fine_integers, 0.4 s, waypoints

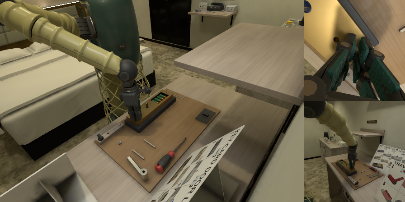R 710 -123 86, -1 1 -100, 85 -53 -1, 8. Base. Camera 1304 -265 620, -74 29 -61, 42 90 -9
71019,-12261,8639,-27360,-15228,45,775,0,0,0

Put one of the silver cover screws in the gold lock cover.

71697,-13332,8555,-31368,-1987,27,0,16,1,0
